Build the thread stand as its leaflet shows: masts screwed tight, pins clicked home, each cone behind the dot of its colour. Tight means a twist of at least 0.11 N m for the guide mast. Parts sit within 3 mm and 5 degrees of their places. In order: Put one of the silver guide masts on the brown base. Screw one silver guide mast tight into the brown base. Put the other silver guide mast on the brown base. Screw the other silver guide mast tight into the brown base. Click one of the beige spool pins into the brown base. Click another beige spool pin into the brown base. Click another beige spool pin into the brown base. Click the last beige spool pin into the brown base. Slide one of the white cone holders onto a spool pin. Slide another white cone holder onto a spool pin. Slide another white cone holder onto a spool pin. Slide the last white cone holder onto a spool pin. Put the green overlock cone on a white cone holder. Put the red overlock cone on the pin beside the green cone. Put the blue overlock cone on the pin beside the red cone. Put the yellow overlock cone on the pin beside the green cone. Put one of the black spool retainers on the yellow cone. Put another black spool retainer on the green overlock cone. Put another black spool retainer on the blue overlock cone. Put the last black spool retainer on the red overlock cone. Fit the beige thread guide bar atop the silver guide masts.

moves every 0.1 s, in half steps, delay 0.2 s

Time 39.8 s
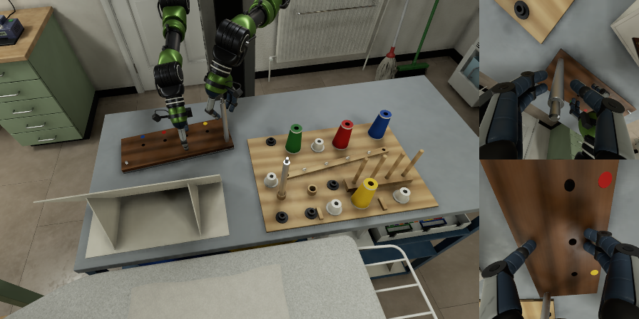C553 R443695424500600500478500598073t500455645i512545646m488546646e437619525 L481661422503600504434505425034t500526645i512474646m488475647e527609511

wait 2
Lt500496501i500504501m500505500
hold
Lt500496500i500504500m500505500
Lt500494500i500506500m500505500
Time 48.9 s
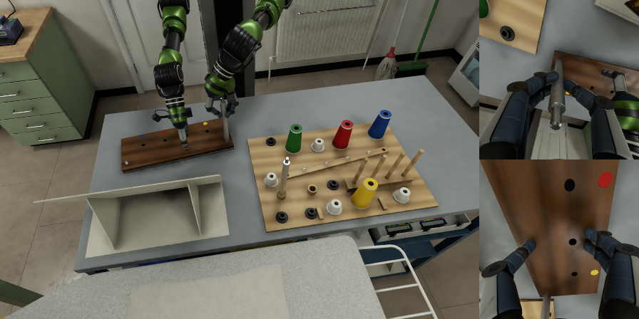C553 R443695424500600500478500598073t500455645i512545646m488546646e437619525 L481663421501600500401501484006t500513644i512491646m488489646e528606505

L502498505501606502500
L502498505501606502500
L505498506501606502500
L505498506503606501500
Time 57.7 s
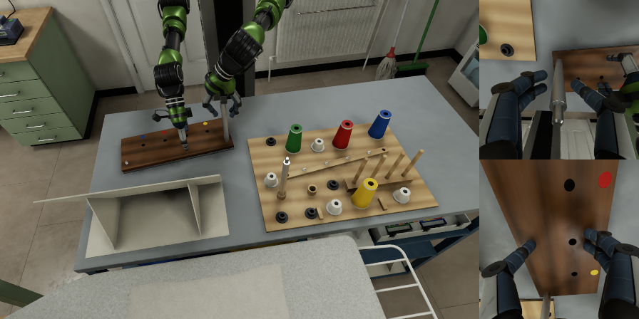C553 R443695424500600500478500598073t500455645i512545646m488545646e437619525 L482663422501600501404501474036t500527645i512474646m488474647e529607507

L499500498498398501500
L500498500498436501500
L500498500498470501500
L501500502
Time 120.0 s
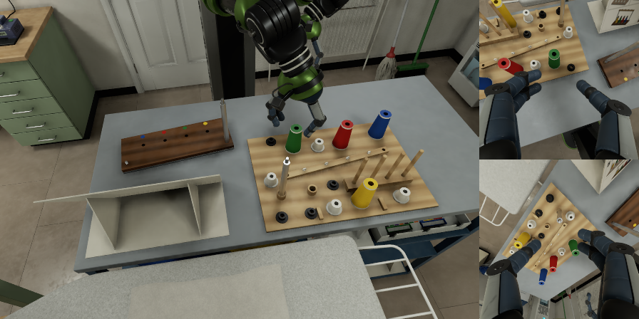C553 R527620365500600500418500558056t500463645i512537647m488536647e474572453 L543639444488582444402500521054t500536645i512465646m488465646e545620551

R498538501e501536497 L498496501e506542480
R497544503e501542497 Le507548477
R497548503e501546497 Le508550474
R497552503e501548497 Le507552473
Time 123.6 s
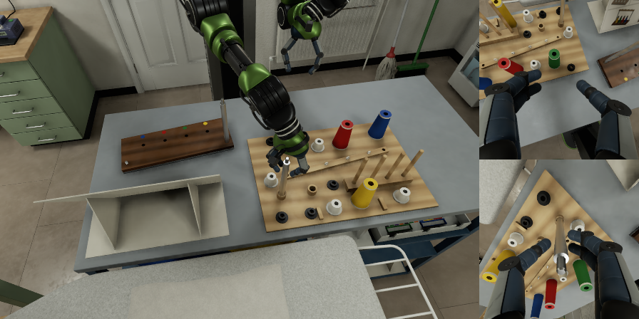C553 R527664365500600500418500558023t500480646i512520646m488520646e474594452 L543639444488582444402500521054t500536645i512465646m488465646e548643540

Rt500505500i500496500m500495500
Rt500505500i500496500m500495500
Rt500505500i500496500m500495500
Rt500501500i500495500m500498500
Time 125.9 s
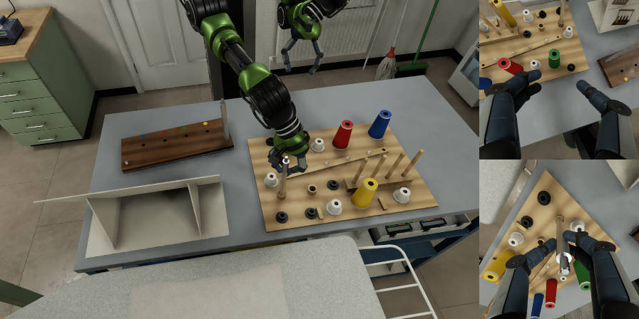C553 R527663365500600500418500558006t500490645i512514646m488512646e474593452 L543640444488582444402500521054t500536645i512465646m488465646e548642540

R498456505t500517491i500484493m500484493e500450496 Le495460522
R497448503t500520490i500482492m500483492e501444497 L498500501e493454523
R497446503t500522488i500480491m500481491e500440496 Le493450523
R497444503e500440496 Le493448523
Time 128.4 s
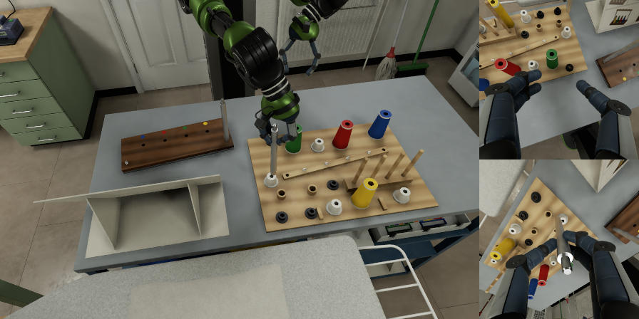C553 R517641375499600500418499557005t500490644i512514646m488512646e465590465 L540641444487581444403500522053t500536646i512466646m488465646e544619553

R429516566 L440528512490510502500t500496500i500503500m500503500
R429516566502496504500 L434530515488510503500t500498500i500502500
R430516567 L431532514489512505500t500496500i500503500m500503500
R428516564503496503500 L431534514487512506500t500499500
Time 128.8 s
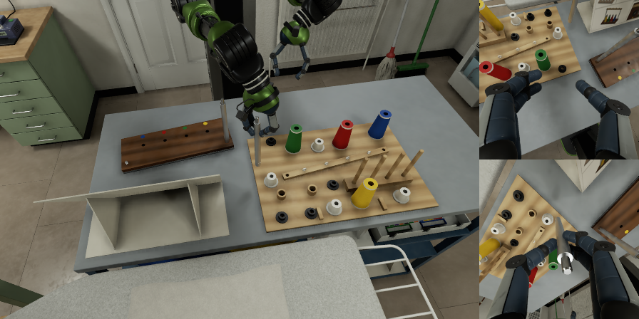C553 R504644386497600501417497555005t500490644i512514646m488512646e458601474 L530646446482578440404500528049t500533645i512467647m488467647e543619559

R425516558503496503500 L431536512487512506500i500501500
R423516548503492503500 L429538513487512506500t500499500
R417516536502490504500 L429538513487514506500t500499500i500501500m500501500
R412514525501488502500 L427538514487514506500i500501500
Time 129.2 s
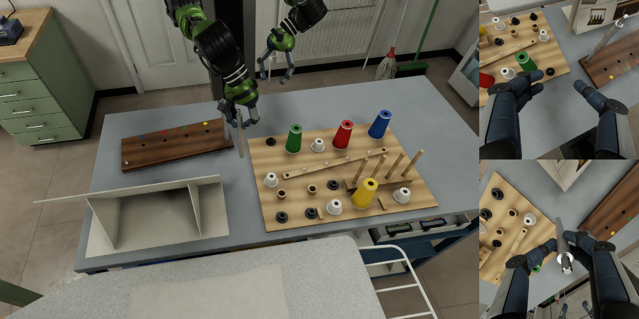C553 R492647395496600502415495553005t500490644i512514646m488512646e452608484 L519652447476573436406499535046t500532645i512469647m488468647e544618563

R406510516501488502500t500520490i500480490m500481491 L427538514489514505500t500496499i500503499m500504499
R405508513500486500500 L425538514489512505500t500499500i500503500m500503500
R404508511500486500500 L424536513489512505500t500497500m500503500
R404508511500486500500 L425534510487512506500t500500501
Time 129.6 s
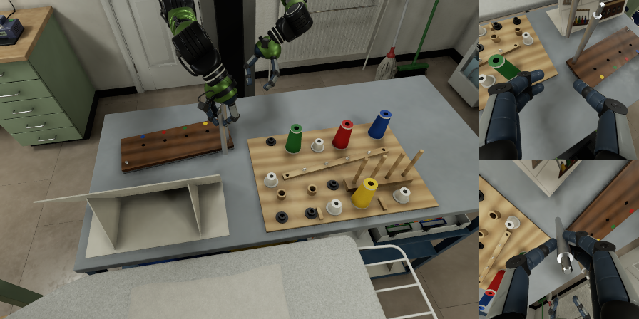C553 R479649398495600502412495548005t500490644i512513646m488511646e446611488 L508658449469569434409499541042t500529645i512470646m488470646e546618565

R401510510501486502500 L428534506487512506500t500497500i500502500m500502500
R400512508501486502500 L428536502489512505500t500500501i500500501m500501500
R401508504501486502500 L430536497491510504500t500499500i500501500
R402506503500486500500 L430536490494510505500t500499500
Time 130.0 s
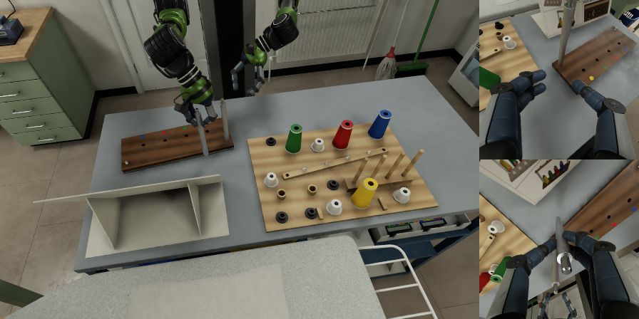C553 R461651400495600502408495539005t500490644i512513646m488511646e440612490 L494664450462562431412500548038t500527646i512472647m488473647e548618564

R403500505500486500500 L429536489494508505500t500499500i500502500m500501500
R404498506500486500500 L430538486494508505500i500501500
R403498505501486502500 L429540489494508505500t500496499i500503499m500503499
R402500503501486502500 L431542488494508505500t500499500i500501500m500501500
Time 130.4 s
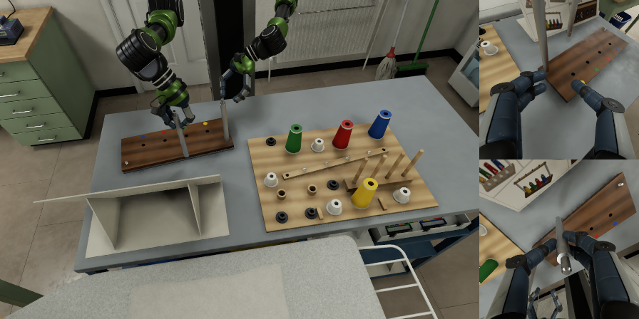C553 R446652400495600501406495533005t500490644i512513646m488511646e435612490 L483670448458559431414499552037t500527646i512473647m488473647e547619557

R403500498501486502500 L431540488494508505500t500496499i500503500m500503500
R403502498500488500500 L430538486494508505500t500499500
R403502498500488500500 L430538486493510503500t500497500
R403502500500488500500 L429538484493510503500t500501500i500501500m500499500
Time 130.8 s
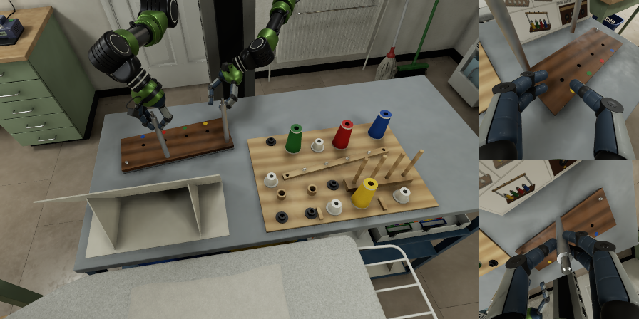C553 R428653399495600501403494524005t500490644i512513646m488511646e430610487 L470678445453555431417499556031t500524645i512476647m488476646e544619548

R409502502501488502500 L434538482493508503500t500501500m500501500
R415500501501488502500 L444538477495506504500
R425498504501488502500 L457538473m500501500
R431498503500490500500 L468538473
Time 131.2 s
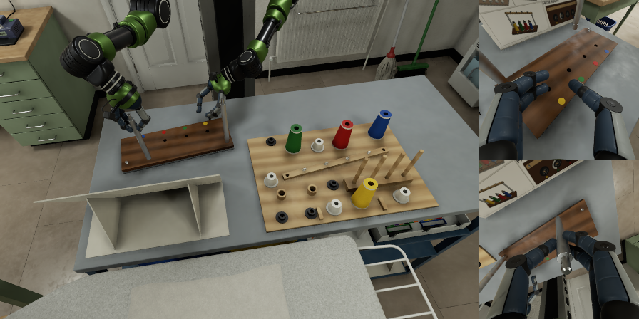C553 R414654399495600501402495518005t500490644i512513646m488511646e424608484 L459683442449551431420500559031t500524645i512477647m488476646e538618538

R440498503500490500500 L480538476
R444498503500492500500 L488536483
R453496504 L493532490
R462496504501496502500 L498528495
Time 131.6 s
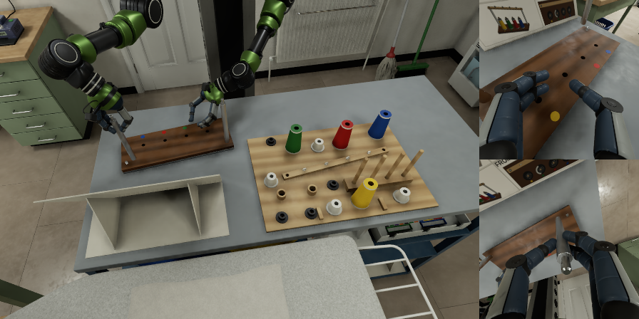C553 R401654399495600501401495512005t500490644i512513646m488511646e419605481 L453691437448550431420500560030t500524645i512477647m488477646e533616528

R476494505 L499518498
hold
hold
hold
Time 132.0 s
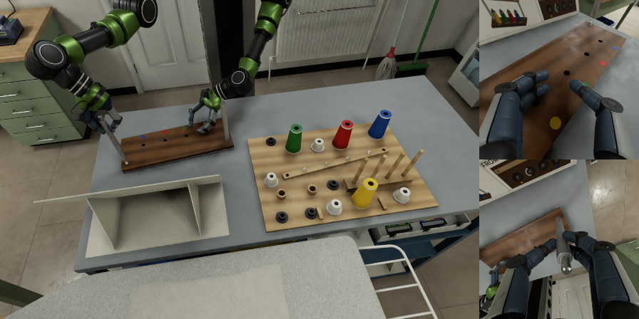C553 R396654399494600501401494510005t500490644i512513646m488511646e416604479 L453694435448550431420500560030t500524645i512477647m488478646e530614524

Lm500499501
Lm500498501
Lm500498502
hold
R504498500 Lm500497502
hold
Lm500497502
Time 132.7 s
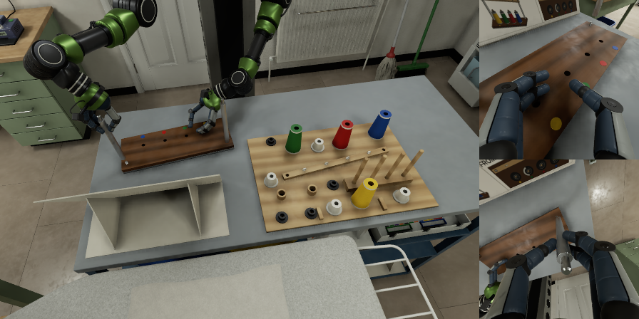C553 R396654399494600501401494510005t500490644i512513646m488511646e416604479 L453694435448550431420500560030t500524645i512477647m488478646e530614524

R503498501
Lm500496502
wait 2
R501500502499498498500
R501504502 Lm500495502
R501506502
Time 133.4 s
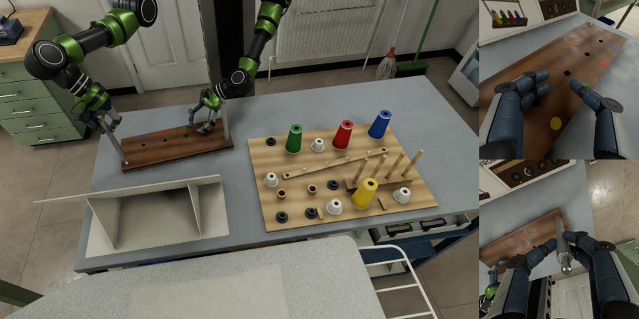C553 R396654399494600501401494510005t500490644i512513646m488511646e416604479 L453694435448550431420500560030t500524645i512477647m488478646e530614524

R501508502499500498500t500519491i500480490m500481490
R501508502
R501508502 Lm500495502
R503508501 Lm500494502
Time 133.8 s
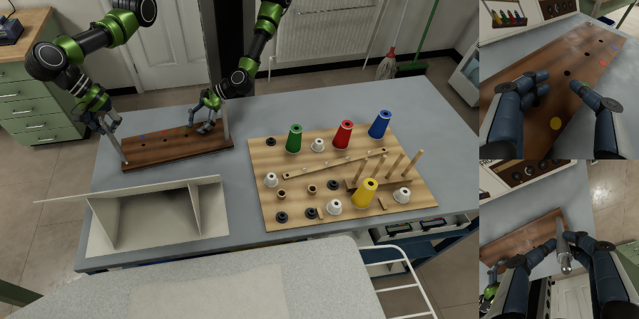C553 R396656399495600501401495509005t500490645i512513645m488511646e416604479 L453694435448550431420500560030t500524645i512477647m488478646e530614524

R503506501
R503508501
R503510501
R501510502
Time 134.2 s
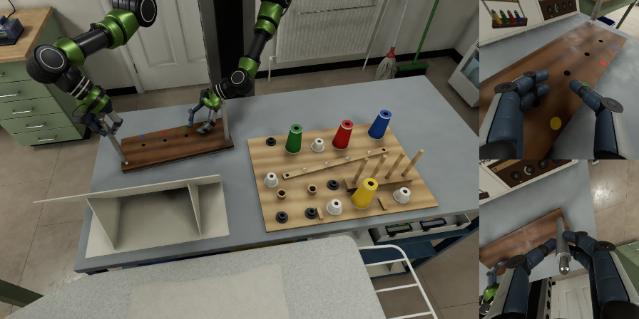C553 R396657399496600500401496509005t500490645i512513645m488511646e416604479 L453694435448550431420500560030t500524645i512477647m488478646e530614524

R500510500
R500510500 Lm500494503
R501512502 Lm500493503
hold
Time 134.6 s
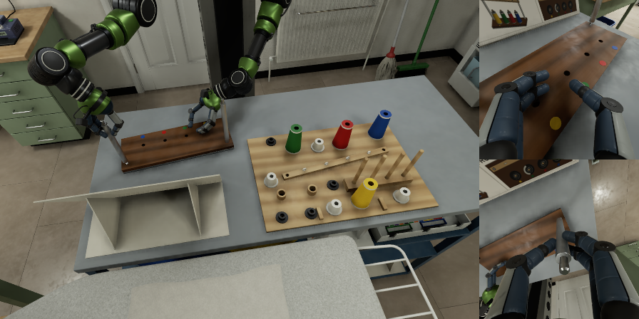C553 R396658399496600500401496509005t500490645i512513645m488510645e416604479 L453694436448550431420500560030t500524645i512477647m488478646e530614524

hold
R501508502
R501504502
R500500504 Lm500493501
R500496504
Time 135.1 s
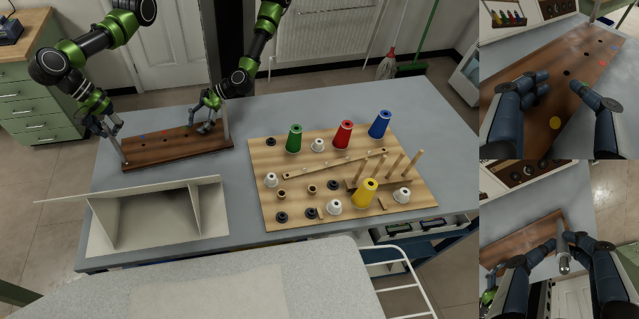C553 R396658399495600500401495509005t500489645i512513645m488510645e416604479 L453694436448550431420500560030t500524645i512477647m488477647e530614524

R502492504
R501490502
hold
hold
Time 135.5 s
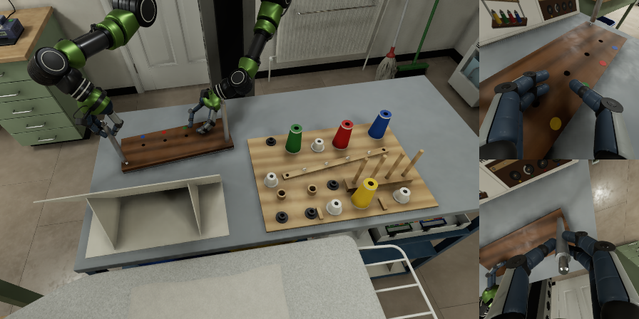C553 R396657399496600500401496509005t500489645i512513645m488510645e416604479 L453694435448550431420500560030t500524645i512477647m488477646e530614524

hold
Lm500492503
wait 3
R503498501499500498500
hold
R501498502498500496500
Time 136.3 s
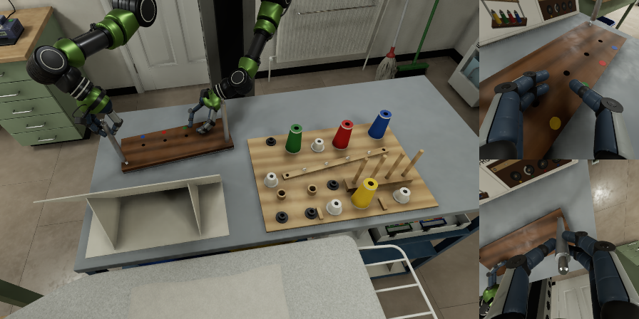C553 R396657399496600500401496509005t500489645i512513645m488510645e416604479 L453694436448550431420500560030t500524645i512477647m488477647e530614524

R501498502498500496500
R501498502498500496500t500520490m500482492
R501498502500500496500
hold
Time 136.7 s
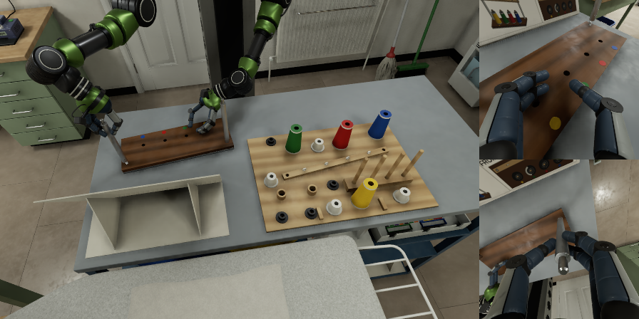C553 R396657399498600500400498509005t500489645i512513645m488510645e416604479 L453694436448550431420500560030t500524645i512477647m488477647e530614524

hold
hold
R501500502
R501502502
R501504502
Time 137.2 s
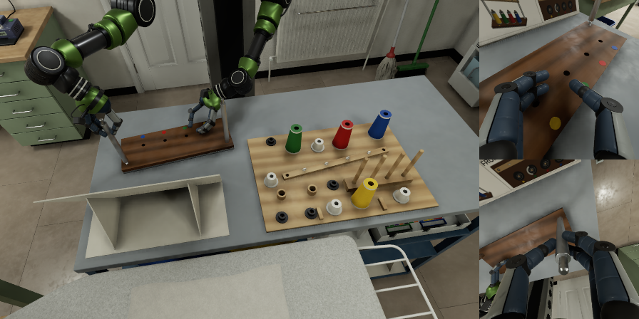C553 R396657399499600500400499509005t500489645i512513645m488510646e415603479 L453694436448550431420500560030t500524645i512477647m488477647e530614524

hold
R503502501
R503502503
R501504502
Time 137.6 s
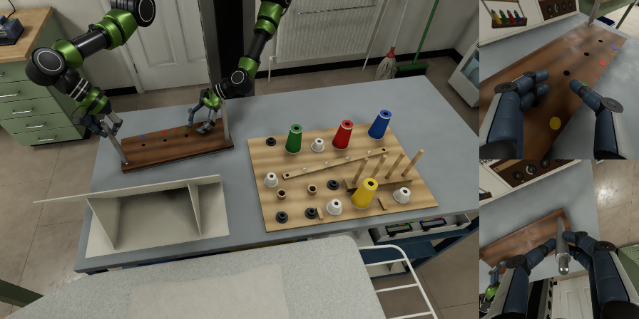C553 R396658399499600500400499509005t500489645i512513645m488510646e415603479 L453694436448550431420500560030t500524645i512477647m488477647e530614524

R501504502
Lm500491502
R501502502
hold
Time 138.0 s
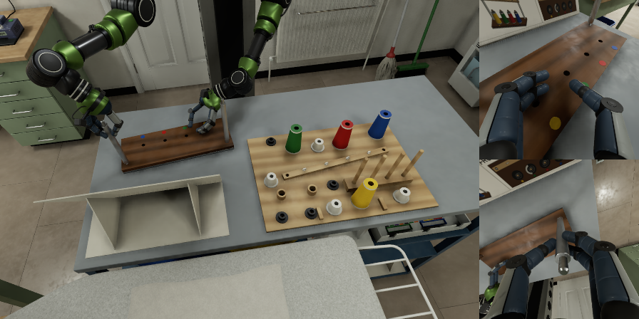C553 R396659399499600500400499509005t500489645i512513645m488510646e415603479 L453694436448550431420500560030t500524645i512477647m488477647e530614524

hold
hold
hold
R503500501
